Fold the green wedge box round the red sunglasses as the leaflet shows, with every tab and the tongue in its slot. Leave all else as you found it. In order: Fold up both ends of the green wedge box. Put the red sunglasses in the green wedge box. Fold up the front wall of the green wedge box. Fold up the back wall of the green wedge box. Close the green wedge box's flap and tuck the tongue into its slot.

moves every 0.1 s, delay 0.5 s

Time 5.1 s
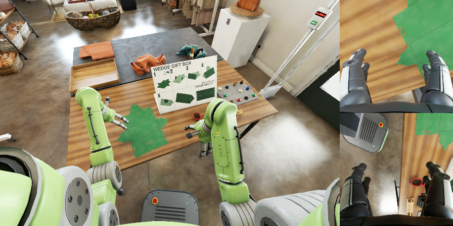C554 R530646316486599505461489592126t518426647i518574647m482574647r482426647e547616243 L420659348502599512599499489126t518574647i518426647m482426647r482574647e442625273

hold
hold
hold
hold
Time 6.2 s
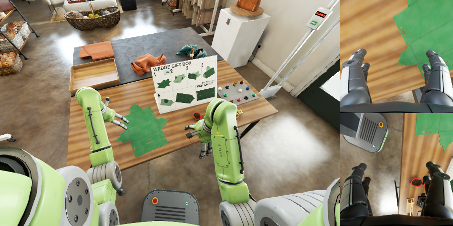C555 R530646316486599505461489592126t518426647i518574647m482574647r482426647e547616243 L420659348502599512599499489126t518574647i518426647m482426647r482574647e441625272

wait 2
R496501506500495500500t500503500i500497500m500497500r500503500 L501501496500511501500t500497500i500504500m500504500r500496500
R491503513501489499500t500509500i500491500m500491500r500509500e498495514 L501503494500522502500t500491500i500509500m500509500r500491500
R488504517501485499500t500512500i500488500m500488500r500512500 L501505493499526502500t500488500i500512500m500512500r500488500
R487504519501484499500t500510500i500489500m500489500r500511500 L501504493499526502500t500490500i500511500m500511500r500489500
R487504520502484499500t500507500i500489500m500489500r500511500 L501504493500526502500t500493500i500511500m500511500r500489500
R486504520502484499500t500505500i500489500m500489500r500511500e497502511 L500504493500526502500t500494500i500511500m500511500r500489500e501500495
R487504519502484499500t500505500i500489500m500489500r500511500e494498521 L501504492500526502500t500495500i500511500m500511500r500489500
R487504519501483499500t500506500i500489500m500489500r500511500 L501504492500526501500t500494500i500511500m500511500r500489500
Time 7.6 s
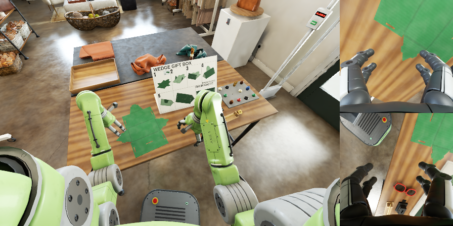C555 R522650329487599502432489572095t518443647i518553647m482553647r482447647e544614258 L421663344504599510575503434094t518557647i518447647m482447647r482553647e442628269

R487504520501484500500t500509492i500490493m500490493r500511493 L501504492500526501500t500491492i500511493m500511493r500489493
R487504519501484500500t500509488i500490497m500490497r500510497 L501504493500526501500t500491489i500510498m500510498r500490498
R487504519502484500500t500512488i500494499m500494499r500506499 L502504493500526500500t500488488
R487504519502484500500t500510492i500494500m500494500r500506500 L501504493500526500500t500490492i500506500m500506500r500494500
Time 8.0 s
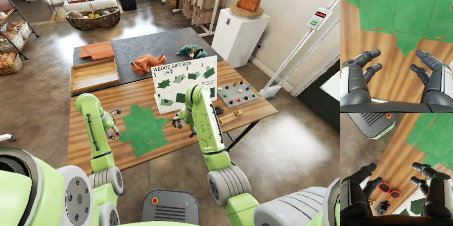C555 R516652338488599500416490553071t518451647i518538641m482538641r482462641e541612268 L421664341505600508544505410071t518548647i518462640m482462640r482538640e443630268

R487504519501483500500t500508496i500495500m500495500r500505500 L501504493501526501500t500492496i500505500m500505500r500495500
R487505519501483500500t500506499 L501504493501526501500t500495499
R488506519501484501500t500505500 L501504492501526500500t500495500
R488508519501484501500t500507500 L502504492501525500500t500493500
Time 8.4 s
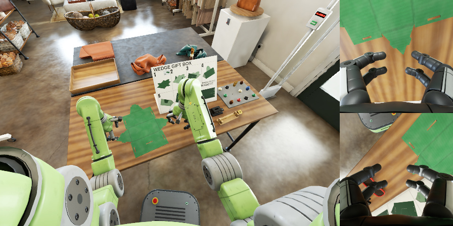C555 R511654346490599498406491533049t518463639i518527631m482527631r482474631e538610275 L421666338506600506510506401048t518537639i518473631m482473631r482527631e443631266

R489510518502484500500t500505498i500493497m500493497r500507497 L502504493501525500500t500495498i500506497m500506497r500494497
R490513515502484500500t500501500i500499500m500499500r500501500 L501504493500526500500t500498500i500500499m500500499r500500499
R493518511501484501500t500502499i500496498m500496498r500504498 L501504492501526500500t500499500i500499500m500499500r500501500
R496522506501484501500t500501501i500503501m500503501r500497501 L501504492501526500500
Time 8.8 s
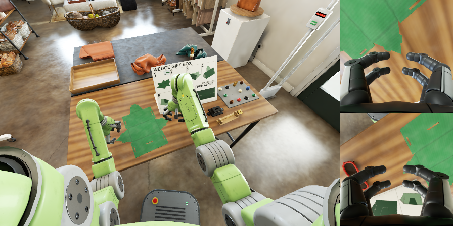C555 R504657356491599496401491505029t518475631i518520631m482520631r482480631e533606287 L422668335508600505466507406029t518525631i518480631m482480631r482520631e443633264

R499524502501484501500 L502504493501526500500
R501523499501485501500 L502503494501524500500
R502514499501491501500 L501502495501514500500
R501504499
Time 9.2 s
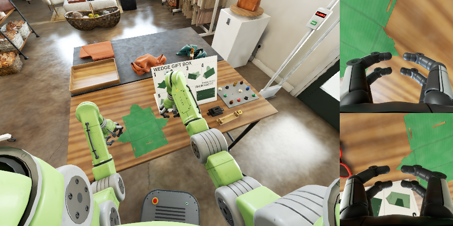C555 R500661363492600494402491483020t518480630i518516629m482516629r482484629e530604293 L422670332509600503436508424020t518520630i518484629m482484629r482516629e444634263

L501499499500501500500
hold
hold
hold
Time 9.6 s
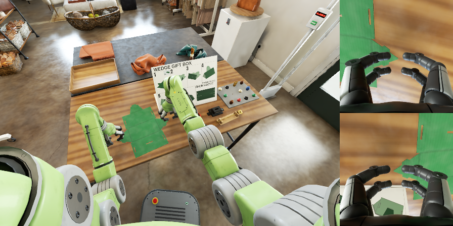C555 R498672365493599492409490459022t518481630i518519630m482519630r482482630e528606297 L422672329510599501411510456022t518519630i518481630m482481630r482519630e444636261

hold
R502499499500499500500 L501498499
R502498498
hold
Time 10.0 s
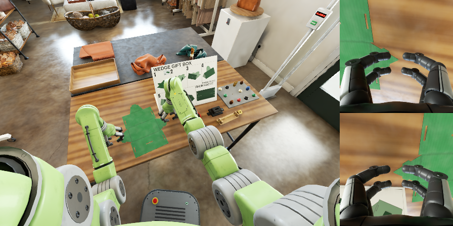C555 R498672365492599493410490458022t518481630i518519630m482519630r482481630e528606296 L422673329510599501410510458022t518519630i518481630m482481630r482519630e444636261

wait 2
R501511499500501500500 L503510500
R501521498 L504520500e502508496
R500522498 L503521501
R499518498501500500500 L503518501
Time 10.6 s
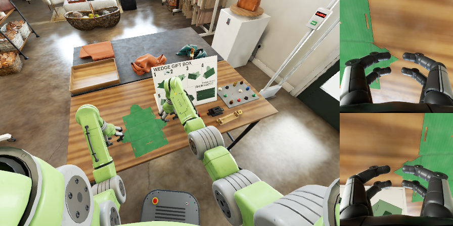C555 R499672365493599493410490457022t518481630i518519630m482519630r482481630e528606296 L423672329510599501410510458022t518519630i518481630m482481630r482519630e444636261

R499513498 L503512500
R500508498 L502508499
R500503498 L501503499
L501500499
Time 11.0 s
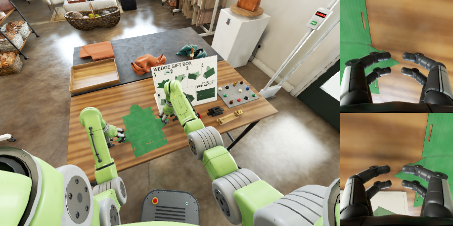C555 R499679364493599492410490458022t518481630i518519630m482519630r482481630e528608296 L424679329510599500410510458022t518519630i518481630m482481630r482519630e445638260

hold
hold
R501501499 L501501499
R501502499r500499501 L501502499
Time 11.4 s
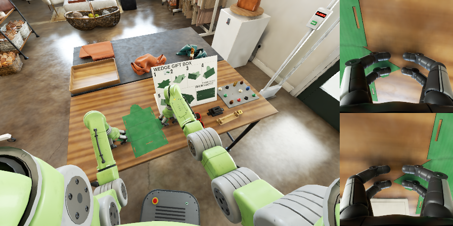C555 R498683364493599493410491458022t518481630i518519630m482519630r482481630e528610296 L424683330510599501410510458022t518519630i518481630m482481630r482519630e445639260

Lr500501501
Lr500501502
Rr500499502
hold
Rr500498502
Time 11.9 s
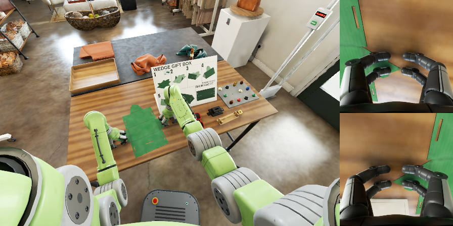C555 R498684364493600493410491458022t518481630i518519630m482519630r482482630e528610296 L424684330510599501410510458022t518519630i518481630m482481630r482519629e445640260

R499502498r500498502 L503501500r500501502
R497502497 L504501501
R495502496499500500500 L506501502r500501502
R494501495r500499502 L508501502
R496498496498500501500 L506498501501500498500r500501502
R499495497498500503500r500500502 L503495500502500497500r500500502
R500492497497500505500r500502501 L502491499502501495500r500498501
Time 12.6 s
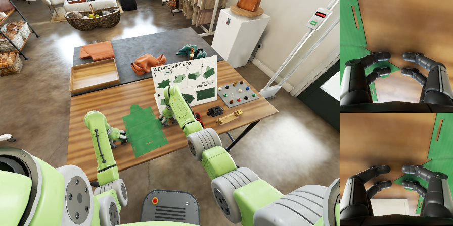C555 R498684365493600494410491458022t518481630i518519630m482519630r482481630e528610297 L424684330510600501410509458022t518519630i518481630m482481630r482519630e445640260

R500488498497500506500r500504500 L502487499502501494500r500496500
R499484498498500506500r500505498 L503484500503500494500
R497483496498500505500r500506497 L504483501502500496500r500494497
R497488497r500507497 L504488501501500497500r500493497
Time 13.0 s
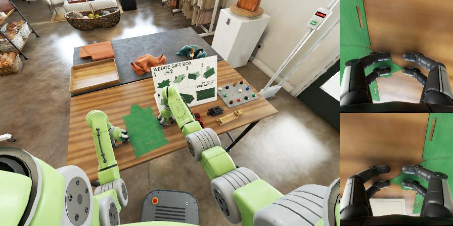C555 R496683364493599493410490459022t518481631i518519630m482519630r482478632e527610296 L426683331510599502410510457022t518519630i518481630m482481630r482522632e445639260

R499496498r500508496 Lr500492496
Rr500508496 Lr500492496
Rr500509496 Lr500492496
Lr500492496
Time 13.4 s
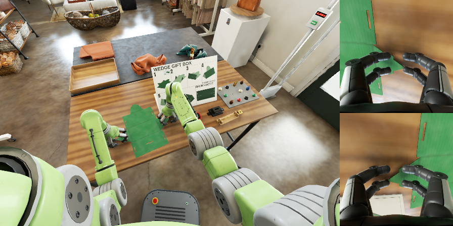C555 R495677363484598489411481459022t518481631i518519630m482519630r482476634e529608296 L427677331519598506411519458022t518519630i518481630m482481630r482524634e445637260

Rr500509497 Lr500492497
hold
Lr500492498
R498499497 L503499500
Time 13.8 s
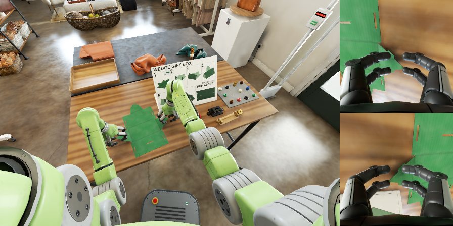C555 R495675363483598489411480460022t518481631i518519630m482519630r482478631e530608297 L427675331520598506412521458022t518519630i518481630m482481630r482522631e444637260

R494492496499499501500r500508498 L507492502r500491498
R490485494499499502500r500508498 L511484504501501498500
R486482491499499502500r500509498 L515482505501501497500
R484484490498499502500r500508499 L517483507501501497500
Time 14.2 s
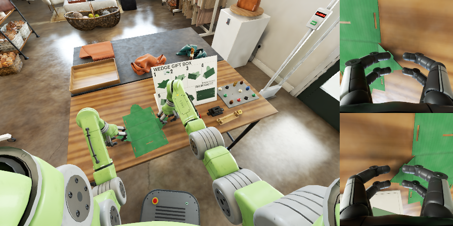C555 R495675363483598489411480460022t518481631i518519630m482519630r482480630e530608297 L427675331520598506412521458022t518519630i518481630m482481630r482521630e444637260

R483488490498499502500r500505501 L519487507r500496501
R483490490498500502500r500501502 L519489508501500497500r500499502
R482492490498500503500r500497503 L520491508501500496500r500502503
R482494490498500504500r500495503 L519493508502500496500r500504503
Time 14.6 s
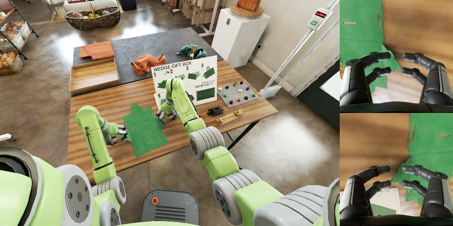C555 R492670362481598489411478460022t518481631i518519630m482519630r482482629e529607296 L430670333521597507412522458022t518519630i518481630m482481630r482517629e444634261

R483495490497500505500r500494504 L518495507503500495500r500505503
R485498491497500506500r500494503 L516498506503500494500r500505503
R491503494r500494503 L511502504r500505502
R497507497500498501500r500494503 L505506501501502499500r500506502
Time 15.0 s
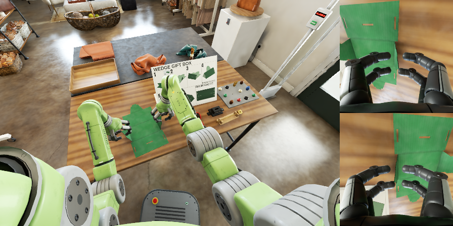C555 R485664358478597486412474460022t518481631i518519630m482519630r482489628e526606295 L437664336525596508413526459022t518519630i518481630m482481630r482512628e445631263

R502509498502492500500r500493503 L501509498501507502500r500507503
R504508499506486500500r500497500 L499510496503514505500r500507503
R503507497507484499500r500500499 L500506496504517506500r500501500
R502505496507483499500 L502505496504517506500r500499499
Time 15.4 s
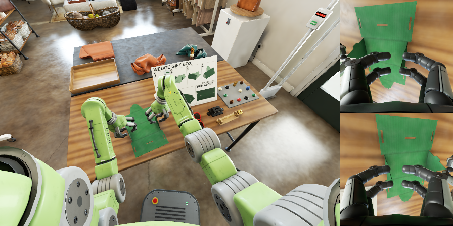C555 R478663355472594483414467461022t518481631i518519630m482519630r482485630e525606294 L444663339531594511415533460022t518519630i518481630m482481630r482515630e445632263

R501503496507482499500r500502499 L503504497503517506500r500498498
R501502497507482498500 L502502498503517506500r500498499
R501502498506483498500e497496497 L502502498503518506500r500498499
R501503498506483498500 L502502498502518506500
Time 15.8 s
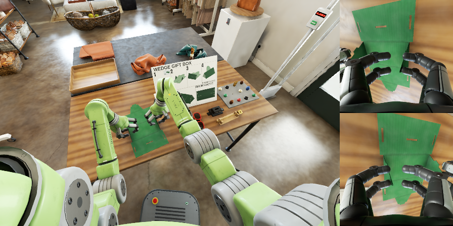C555 R478666354473595484419468450022t518481631i518519630m482519630r482479632e525607293 L445666339530595510410532471022t518519630i518481630m482481630r482521632e446634262

R500503497506482498500 L503502499502518506500
R499502497505482498500 L504503500502518506500r500499500
R499503497505482498500 L503503500501517506500
R498503497505482498500 L503503500501517505500r500499500
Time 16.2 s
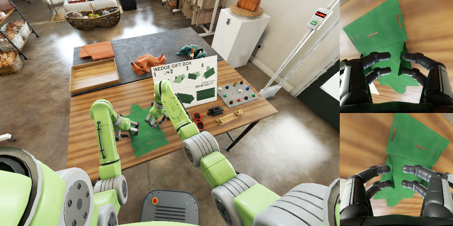C555 R478668353480597488437478425022t518481631i518519630m482519630r482481631e524607291 L445668338523597508403523500022t518519630i518481630m482481630r482520631e446636263

R498504498505482498500 L503504501501518505500
R498505499504482497500 L503505501501518505500
R497507500504483497500 L502506502500518505500
R497507502504483497500 L501507503500518505500
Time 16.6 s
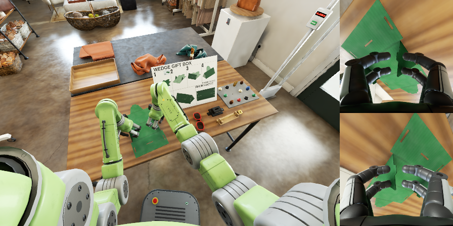C555 R478670353486599491460486410022t518481631i518519630m482519630r482481631e522607289 L446670338516599506405514528022t518519630i518481630m482481630r482519630e447636264

R499508503504482497500 L500508503500518505500
R499509504503482497500 L498509504500518505500r500501500
R499510505503482497500 L497510504499518504500
R500510507503482497500 L495510504499518504500
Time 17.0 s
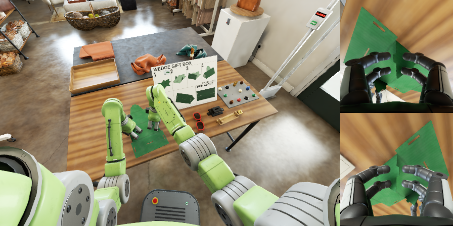C555 R477672353492599494486493401022t518481631i518519630m482519630r482481630e520607289 L447672339510599503415507553022t518519630i518481630m482481630r482518630e448638265

R502511508502483498500m500500501 L493510504500517503500
R503510508501484499500 L493510504501515501500
R501510505501488500500 L495511503501512500500
R499510502501492501500 L499510502501508501500
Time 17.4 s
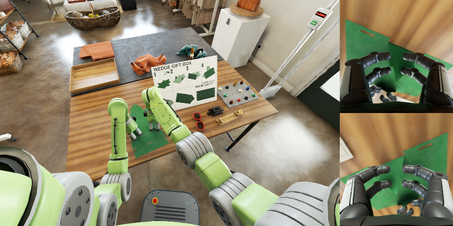C555 R476676355497600497513498401022t518481631i518519630m482519630r482481630e517606291 L446676341503600501433502574022t518519630i518481630m482481630r482518630e448639268

R499507500 L501506501501504501500
Rr500499501
R501505499 L501504499499500500500m500499502r500501502
R501505499500500499500r500498502 Lm500499503
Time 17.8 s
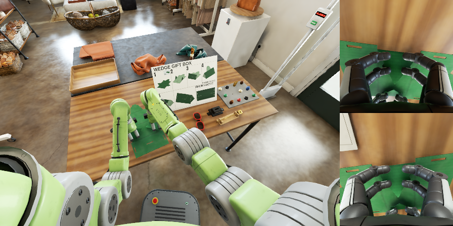C555 R476681358501600499537499407022t518481631i518519630m482519631r482481630e515605294 L443681343501600500453500588022t518519630i518481630m482481630r482519630e448640269

Rm500500502
Rm500500503 Lm500498503r500502503
hold
Rm500501503r500497503 Lm500498504r500502503
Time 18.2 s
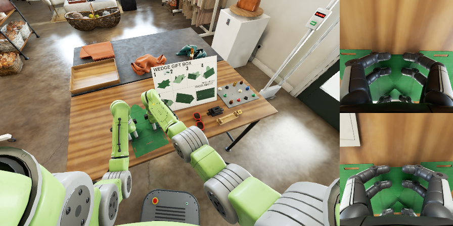C554 R475683360499600500542500409022t518481631i518519630m482519629r482482629e515605296 L442683344500600501458499591022t518519630i518481630m482482629r482518629e448640270

hold
Rm500501503 Lr500502503
Rr500496503 Lr500503503
R501504499m500501504 L501503499m500497504
R501496499r500496504 L501495499r500503503
R501486499 L500485499r500503503
R501473499m500502502r500498501 L500472499r500501501
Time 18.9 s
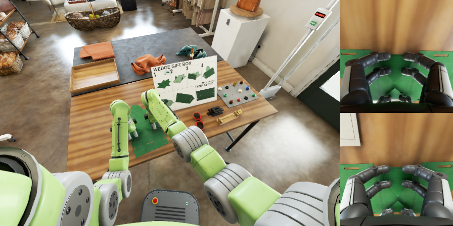C554 R476683360499600500542500409022t518481631i518519630m482519630r482482630e515605296 L442683344501600501458499591022t518519630i518481630m482482630r482518630e448640270

R502462499m500500498r500501498 L500463498m500500498r500499498
R502459497r500502498 L500460497m500502497
R502462498r500502498 L500462497r500499498
R502477499e499484502 L500476498e500481502
R501492500m500500499 L501490500
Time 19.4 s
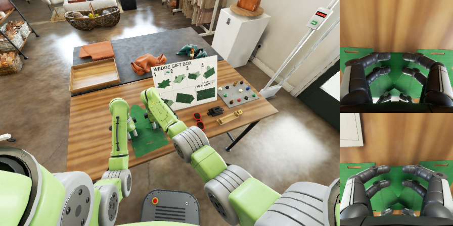C555 R476677359500600500542500409022t518481631i518519630m482520633r482479633e516603293 L442676343500600500458500591022t518519630i518481630m482479634r482521633e448639270

L501498501
hold
hold
hold
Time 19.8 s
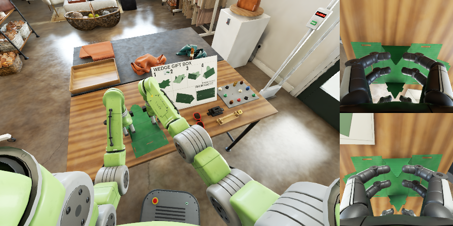C554 R476663360500600500542500409022t518481631i518519630m482519631r482481631e516598293 L442663343500600500458500591022t518519630i518481630m482481631r482519631e448628272

hold
R501499498 L501499498
R501499498 L501499499
hold
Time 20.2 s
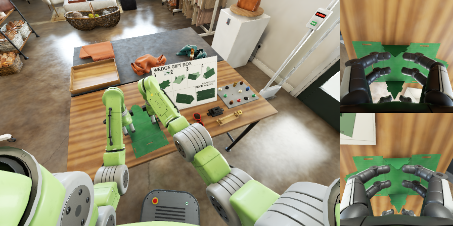C555 R476663359500600500542500409022t518481631i518519630m482519630r482481631e516597293 L442663343500600500458500591022t518519630i518481630m482481631r482519630e448628271

R501499499
hold
R504509499 L499510497e500505496
R509528500 L496528494e500511489
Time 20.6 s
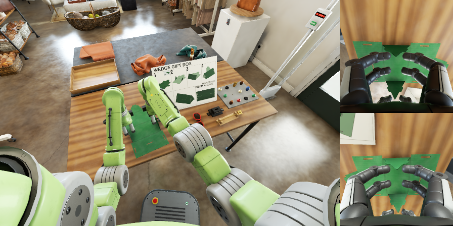C555 R476663359500600500542500409022t518481631i518519630m482519630r482481631e516598293 L442663343500600500458500591022t518519630i518481630m482481631r482519630e448628271

R512532502 L493532492
R511519503e505504502 L491518494
R509506503e504499502 L492506495e499502498
R507501501e503500501 L495501496e499499496
R504498500 L498498497e500498498
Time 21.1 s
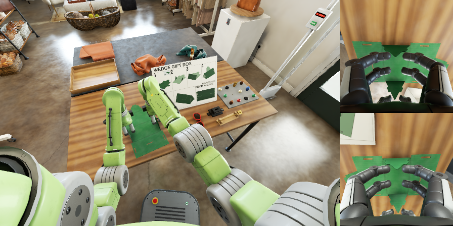C555 R477666359500600500542500409022t518481631i518519630m482519630r482481631e517600293 L441666342500600500458500591022t518519630i518481630m482481631r482519630e448629269

R500493498 L502493499e500498502
R498487497e499499500 L504486501e500494504
R497479498 L504479501
R502473499501499500500 L500474500501500500500
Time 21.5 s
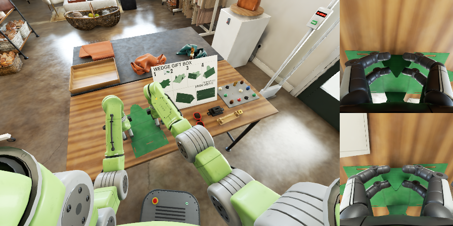C555 R481672360500600500542500409022t518481631i518519630m482519630r482481631e518601293 L438672340500600500458500591022t518519630i518481630m482481631r482519630e447631266

R509471501501497501500 L495472499502500500500
R519477503504491501500 L485475502504499499500
R531488505507483500500e519501486 L472480509508499498500
R540495506509479499500e524506481 L464485514512500497500
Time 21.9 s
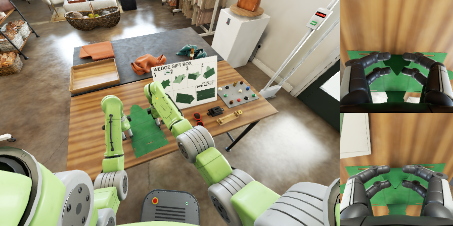C555 R481670360500600500542500409022t518481631i518519630m482519630r482481631e518601293 L438670340500600500458500591022t518519630i518481630m482481631r482519630e447629267

R542497506511477499500 L462487516514500497500
R541497506511477498500 L471490512511499499500
R541496506511477497500 L486493505505499500500
R542497506511477496500
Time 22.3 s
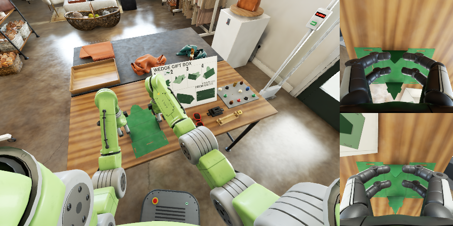C555 R486660362499600505551505414022t518481631i518519630m482519630r482481631e524600289 L433659342501600505457496590022t518519630i518481630m482481631r482519630e445626269

R542497506511478496500
R542499506512478495500
R541501506512478494500
R540505506512479493500
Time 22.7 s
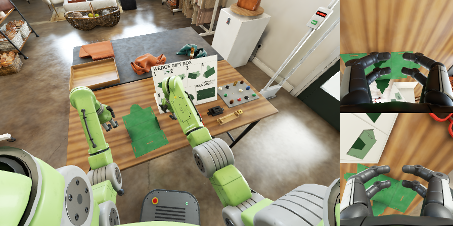C555 R504657365496598520577516438022t518481631i518519630m482519630r482481631e535603279 L419653348505598521456483588022t518519630i518481630m482481631r482519630e441627271

R538510507512479492500
R534516505512480491500
R528520504511483492500
R521520502509487493500
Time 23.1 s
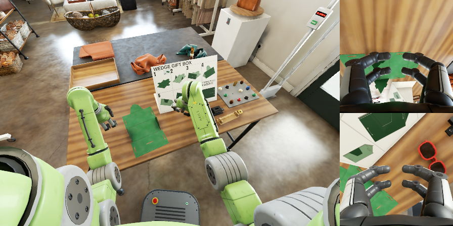C555 R522656368493593535594518471022t518481631i518519630m482519630r482481631e542608270 L419653349505598522456483588022t518519630i518481630m482481631r482519630e440627271

R515516502508489495500
R509510501505493497500
R504504499
R501500499501500499500
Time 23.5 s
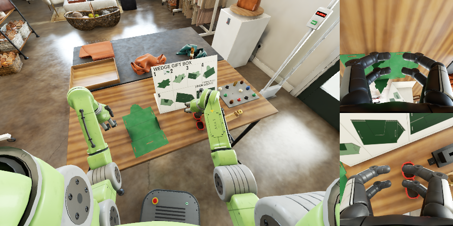C555 R538661372491587548600508504022t518481631i518519630m482519630r482481631e547613264 L419653349505598522456483588022t518519630i518481630m482481631r482519630e441627271

hold
hold
hold
hold
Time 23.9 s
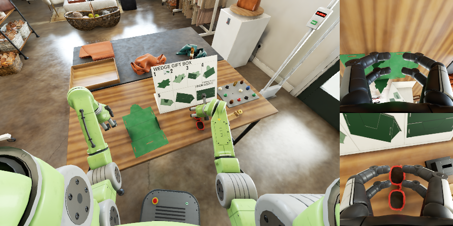C555 R543667373490583554598501518022t518481631i518519630m482519630r482481631e548618261 L419653349505598522456483588022t518519630i518481630m482481631r482519630e441627271

R500500500 L500500500
hold
L500500499
R500499499
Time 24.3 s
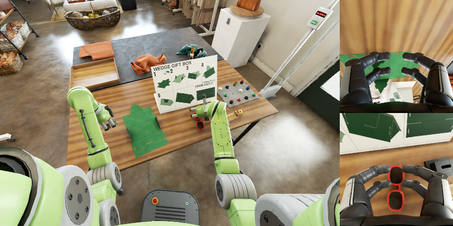C555 R543667373490583555598500518022t518481631i518519630m482519630r482481631e548619261 L419653349505598522456483588022t518519630i518481630m482481631r482519630e441627271

hold
R500500499t500497500i500503500m500503500r500497500
R500507498500502500500t500491500i500509500m500508500r500492500
R499514497500504500500t500486502i500514502m500514502r500486502
R499517497500504500500t500487504i500514506m500514506r500486505
R500515498e499509499
R500513499
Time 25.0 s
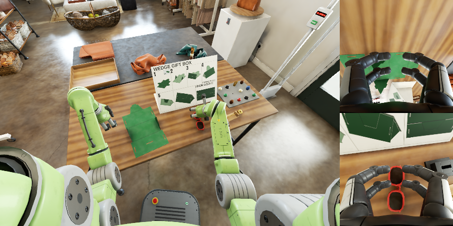C555 R543667373490583555598500518022t518481631i518519630m482519630r482481631e548619261 L419653349505598522456483588022t518519630i518481630m482481631r482519630e441627271

R500510499
R500508499
R501506499
Rt500499501
